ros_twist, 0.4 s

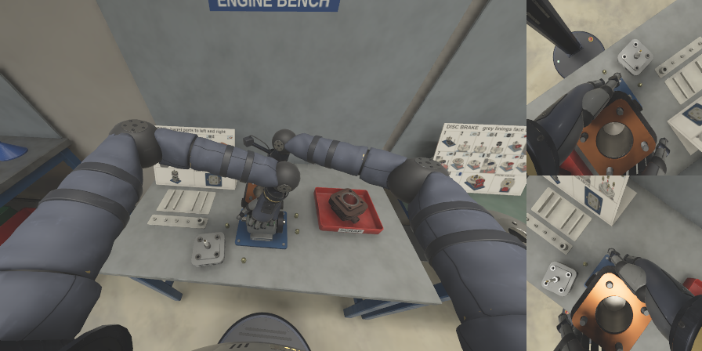R 517 58 202, -64 22 -73, 76 20 -61, 0, tips 64 96 80, 23 80 105, 5 84 111, -13 79 106, -32 69 91. L 479 59 203, 68 23 -70, 73 -18 65, 0, tips 65 -95 80, 23 -80 104, 4 -84 111, -13 -79 106, -32 -68 91. Base. Head 5 46. Camera 135 7 702, 69 6 -72, 8 -100 0

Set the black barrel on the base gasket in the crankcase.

right_twist: {linear: {x: -0.002, y: 0.003, z: -0.087}, angular: {x: 0.00, y: 0.00, z: 0.00}}
right_gripper: {position: 0.000}
right_thumb: {thumb_x: 0.000, thumb_y: 0.000, thumb_z: 0.000}
right_index: {index_x: 0.003, index_y: -0.001, index_z: -0.002}
right_middle: {middle_x: 0.000, middle_y: 0.000, middle_z: 0.000}
right_ring: {ring_x: 0.000, ring_y: 0.000, ring_z: 0.000}
right_little: {little_x: 0.000, little_y: -0.003, little_z: -0.002}
left_twist: {linear: {x: -0.001, y: 0.004, z: -0.087}, angular: {x: 0.00, y: 0.00, z: 0.00}}
left_gripper: {position: 0.000}
left_thumb: {thumb_x: 0.000, thumb_y: 0.000, thumb_z: 0.000}
left_index: {index_x: 0.000, index_y: 0.000, index_z: 0.000}
left_middle: {middle_x: 0.000, middle_y: 0.000, middle_z: 0.000}
left_ring: {ring_x: 0.000, ring_y: 0.000, ring_z: 0.000}
left_little: {little_x: 0.000, little_y: 0.000, little_z: 0.000}
cmd_vel: {linear: {x: 0.000, y: 0.000}, angular: {z: 0.000}}
head: {pan: 0.00, tilt: 0.00}
